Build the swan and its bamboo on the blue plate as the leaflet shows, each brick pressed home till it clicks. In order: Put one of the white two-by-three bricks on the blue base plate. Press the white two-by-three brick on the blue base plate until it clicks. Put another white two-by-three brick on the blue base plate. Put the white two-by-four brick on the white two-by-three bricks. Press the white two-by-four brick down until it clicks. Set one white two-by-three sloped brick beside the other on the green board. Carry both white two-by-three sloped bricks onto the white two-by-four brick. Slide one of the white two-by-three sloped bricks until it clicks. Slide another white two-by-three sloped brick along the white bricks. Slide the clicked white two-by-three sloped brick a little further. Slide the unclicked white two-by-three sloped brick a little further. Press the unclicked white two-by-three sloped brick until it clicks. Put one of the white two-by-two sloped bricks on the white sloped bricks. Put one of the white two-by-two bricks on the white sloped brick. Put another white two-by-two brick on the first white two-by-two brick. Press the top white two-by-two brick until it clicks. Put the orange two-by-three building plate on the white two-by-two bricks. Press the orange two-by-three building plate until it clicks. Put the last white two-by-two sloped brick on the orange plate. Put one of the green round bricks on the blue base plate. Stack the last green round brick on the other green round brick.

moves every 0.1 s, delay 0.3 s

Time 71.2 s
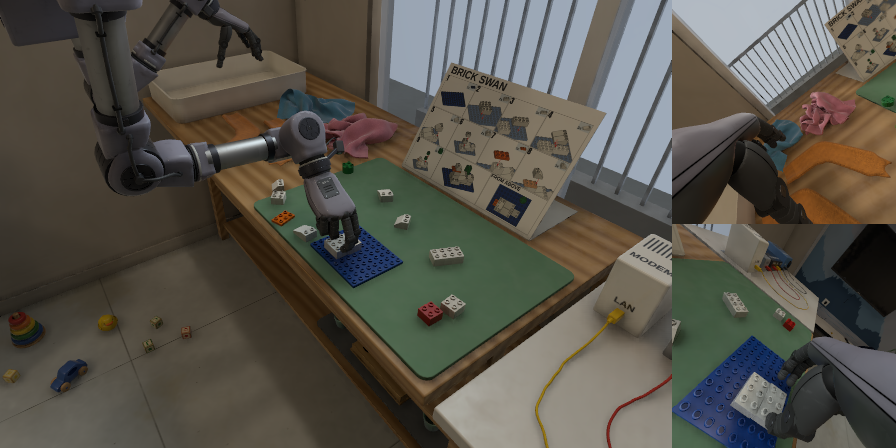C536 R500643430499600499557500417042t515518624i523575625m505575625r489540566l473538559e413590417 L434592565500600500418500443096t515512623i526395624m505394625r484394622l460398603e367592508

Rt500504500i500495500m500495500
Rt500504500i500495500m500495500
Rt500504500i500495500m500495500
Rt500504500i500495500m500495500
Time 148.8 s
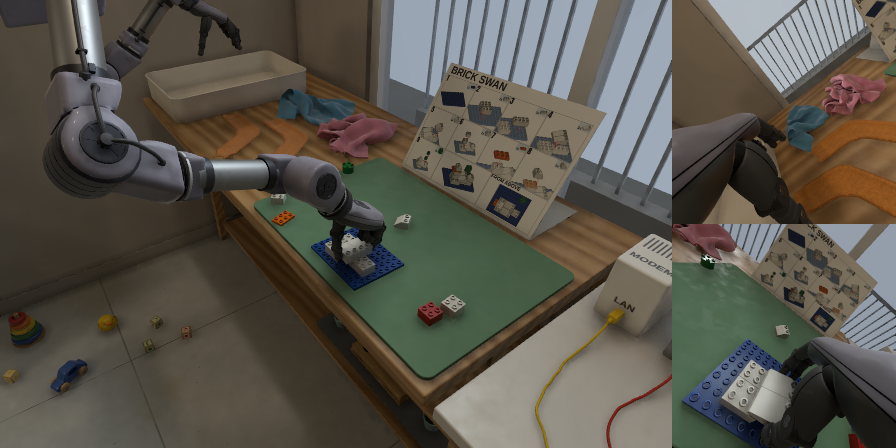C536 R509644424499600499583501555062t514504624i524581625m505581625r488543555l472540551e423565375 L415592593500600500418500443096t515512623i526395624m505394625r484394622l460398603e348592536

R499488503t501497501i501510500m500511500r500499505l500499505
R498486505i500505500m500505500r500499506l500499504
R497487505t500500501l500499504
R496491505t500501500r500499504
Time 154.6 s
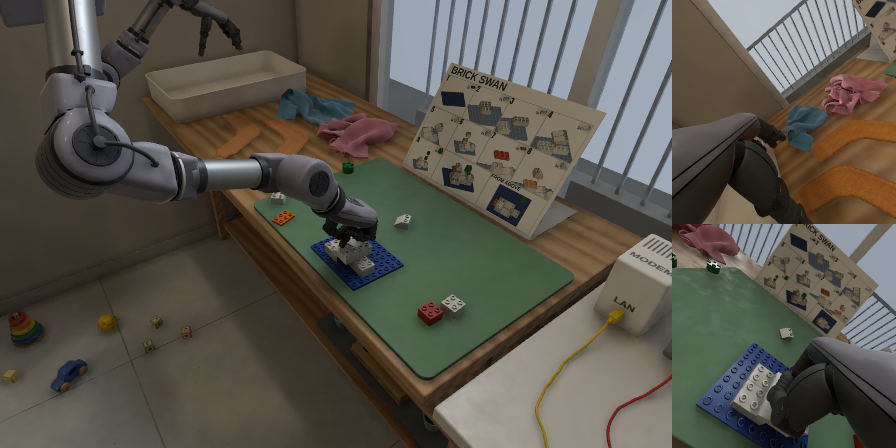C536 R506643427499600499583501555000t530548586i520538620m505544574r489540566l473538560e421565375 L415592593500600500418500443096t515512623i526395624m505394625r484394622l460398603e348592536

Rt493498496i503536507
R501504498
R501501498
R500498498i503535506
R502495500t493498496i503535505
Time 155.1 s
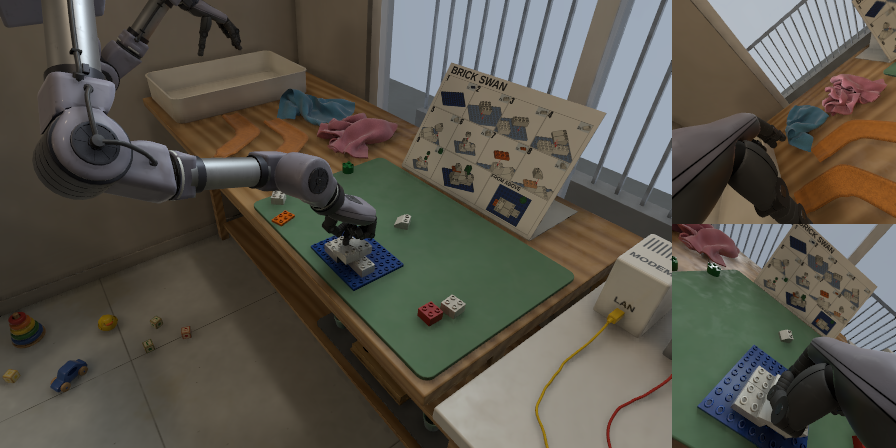C536 R506643427500600500583500556000t530548586i520541622m505544574r489540566l473538560e421565375 L415592593500600500418500443096t515512623i526395624m505394625r484394622l460398603e348592536

R502496501t496498497i502523501
Ri501512500
Ri500495500
Ri498478498
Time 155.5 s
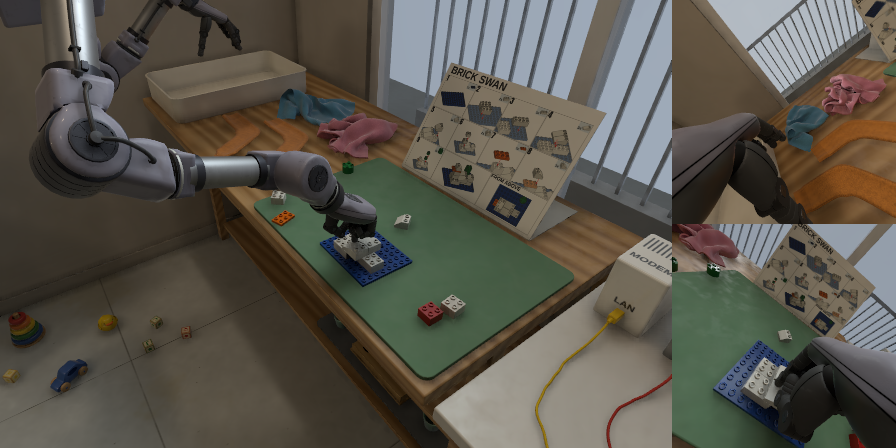C536 R506641427500600500583500556000t523545582i523572629m505544574r489540566l473538560e422563373 L415592593500600500418500443096t515512623i526395624m505394625r484394622l460398603e348592536

Ri498475497
R502501502i498482497
R507502504i499491498
R511502506i499494498
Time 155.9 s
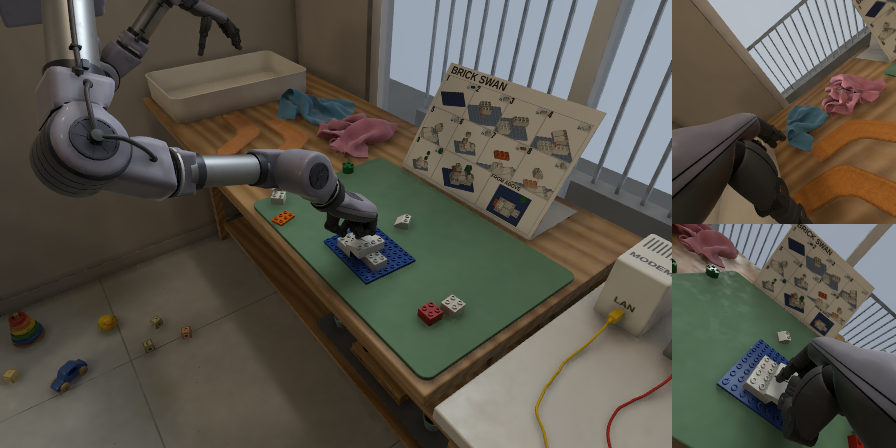C536 R506641427500600500583500556000t521544580i522564629m505544574r489540566l473538560e422563373 L415592593500600500418500443096t515512623i526395624m505394625r484394622l460398603e348592536

R513502507
R510501505
hold
hold
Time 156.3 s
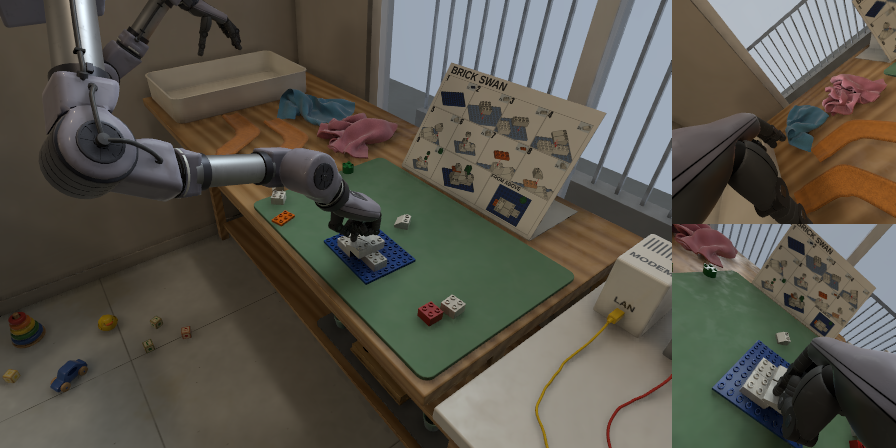C536 R509641429500600500583500556000t521544580i520548625m505544574r489540566l473538560e424566377 L415592593500600500418500443096t515512623i526395624m505394625r484394622l460398603e348592536

hold
hold
R500501501
R500503500
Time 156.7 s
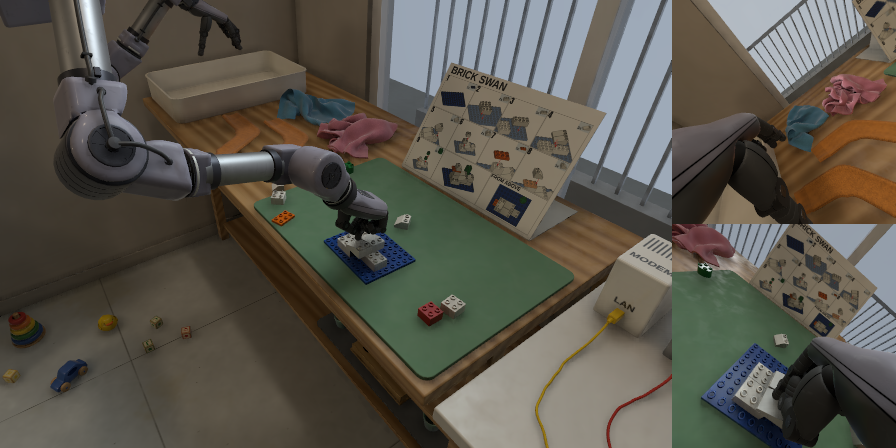C536 R511642429500600500583500556000t521544580i520546624m505544574r489540566l473538560e424567378 L415592593500600500418500443096t515512623i526395624m505394625r484394622l460398603e348592536

R500503500
R500503500
R500504500
R500505499i500502501
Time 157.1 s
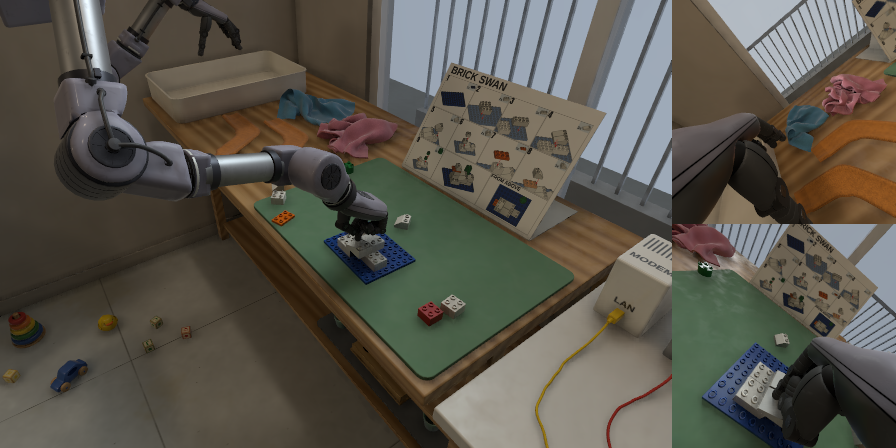C536 R511642430500600500583500555000t521544580i520545624m505544574r489540566l473538560e424568378 L415592593500600500418500443096t515512623i526395624m505394625r484394622l460398603e348592536

R499506499
R498507498500500500500
R498508498i500505502
R497509497i501507503
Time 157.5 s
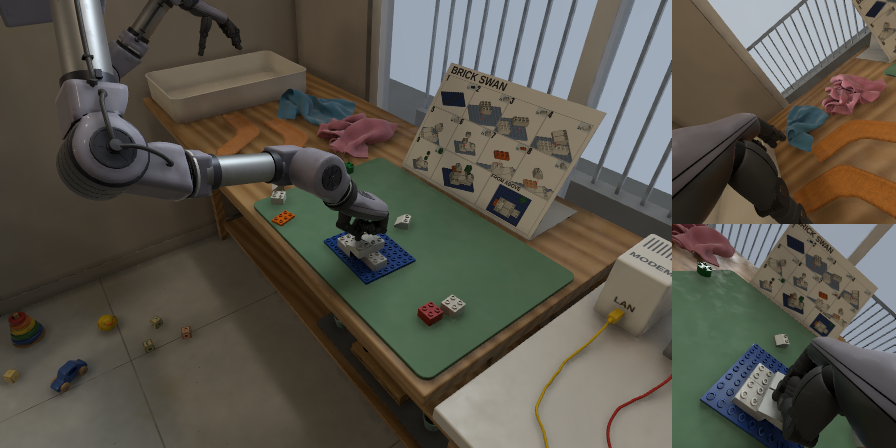C536 R512642430501600500583499556000t521543580i520543623m505544574r489540566l473538560e424568379 L415592593500600500418500443096t515512623i526395624m505394625r484394622l460398603e348592536

R497510497
R496511497
R496512497
R496513496i501510504
R495514496i501511504
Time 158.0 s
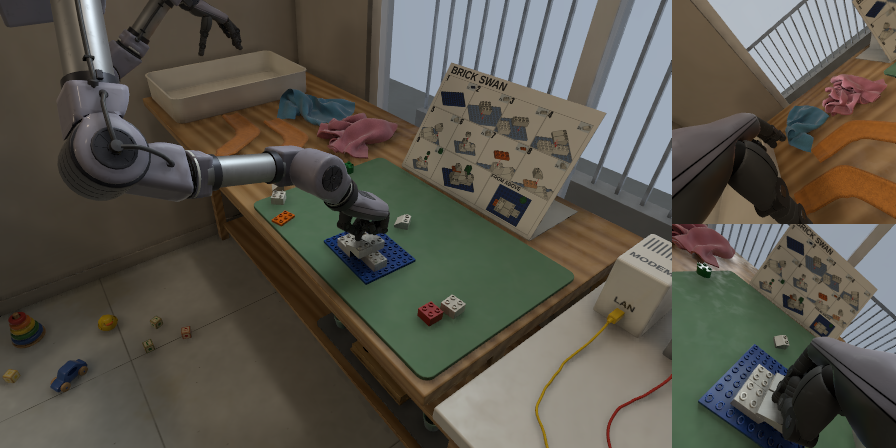C536 R512643431501600501583499556000t521543581i520540622m505544574r489540566l473538560e424569380 L415592593500600500418500443096t515512623i526395624m505394625r484394622l460398603e348592536

R495515496i501513505
R494516495
R497501500500500500500i501516506
Ri502518507
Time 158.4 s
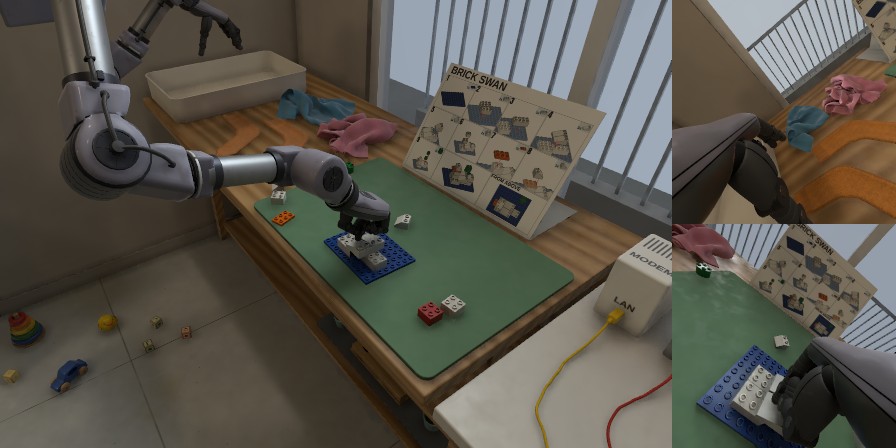C536 R513643431501600501583498556000t521543581i520539621m505544574r489540566l473538560e424569380 L415592593500600500418500443096t515512623i526395624m505394625r484394622l460398603e348592536

R499502500i502519506
hold
hold
hold
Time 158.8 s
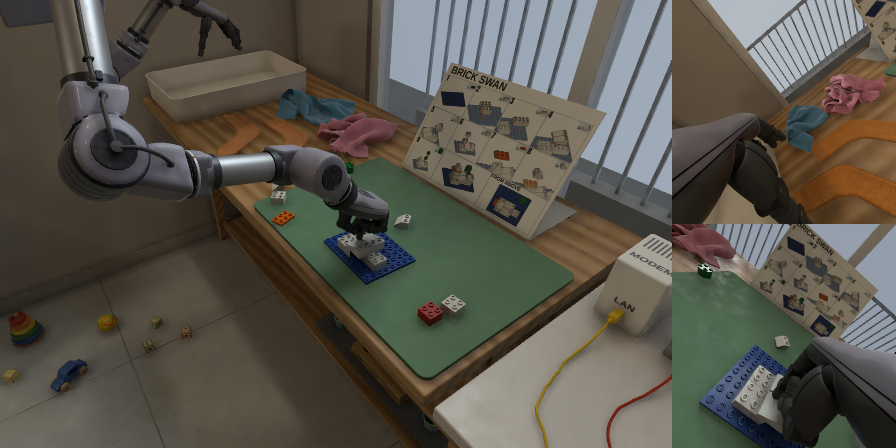C536 R512642431501600501583499556000t521544580i520546624m505544574r489540566l473538560e424569379 L415592593500600500418500443096t515512623i526395624m505394625r484394622l460398603e348592536

R501499500
R501495500
R501491501i501512503
R501487500
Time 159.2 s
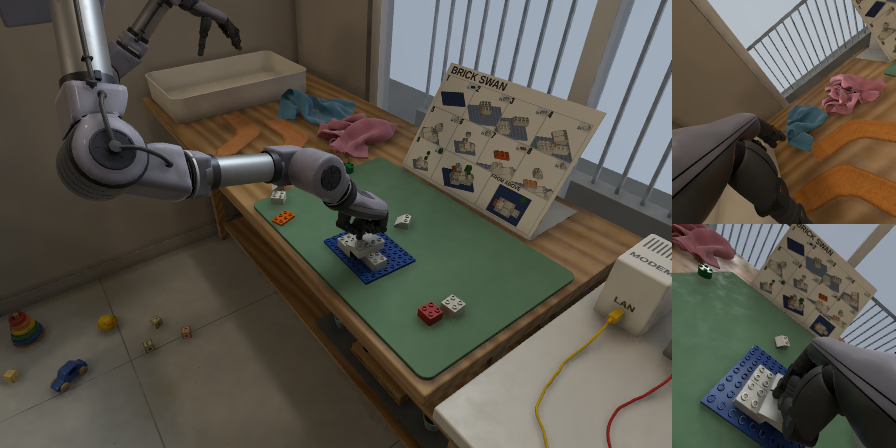C536 R512642431501600501583499556000t521544580i521551626m505544574r489540566l473538560e424568379 L415592593500600500418500443096t515512623i526395624m505394625r484394622l460398603e348592536

R500486499i500496499
R500487500i499490498
R500493500i499489498
hold
